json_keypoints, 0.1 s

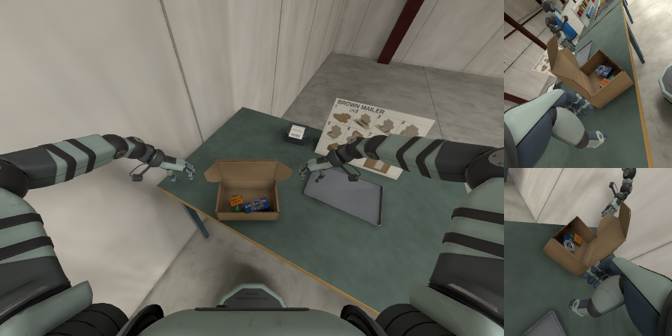R 525 -230 1017, -3 4 -100, 21 98 3, 41, tips 12 13 104, 18 66 105, 3 66 105, -11 67 102. L 522 272 1019, -3 -5 -100, -21 98 -4, 41, tips 13 -13 105, 18 -66 106, 3 -66 105, -10 -66 102. Base. Head 0 50. Camera 131 0 1557, 64 0 -77, 0 -100 0
{"right": {"points": [528.2, -234.7, 1136.5, 518.8, -260.3, 1015.8, 531.3, -200.6, 1017.6], "thumb": [12.5, 12.6, 104.4], "index": [17.8, 66.0, 105.3], "middle": [3.3, 66.5, 105.4], "ring": [-11.0, 67.1, 102.3]}, "left": {"points": [526.1, 277.1, 1138.5, 515.7, 301.2, 1017.6, 528.7, 242.1, 1019.8], "thumb": [12.6, -12.6, 104.5], "index": [18.0, -65.7, 105.6], "middle": [3.2, -65.9, 105.4], "ring": [-10.4, -66.1, 102.0]}, "base": [0.0, 0.0, 0.000], "head": [0.002, 0.873]}

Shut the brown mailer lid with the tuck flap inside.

{"right": {"points": [548.2, -241.5, 1138.3, 525.2, -257.5, 1017.0, 545.9, -194.5, 1023.0], "thumb": [12.5, 9.9, 104.4], "index": [17.8, 69.4, 105.3], "middle": [3.3, 69.1, 105.4], "ring": [-11.0, 69.8, 102.3]}, "left": {"points": [544.1, 282.4, 1140.1, 520.0, 298.3, 1018.9, 541.5, 235.1, 1024.9], "thumb": [12.6, -9.9, 104.5], "index": [18.0, -69.3, 105.6], "middle": [3.2, -69.4, 105.4], "ring": [-10.4, -69.7, 102.0]}, "base": [0.0, 0.1, 0.000], "head": [0.000, 0.872]}
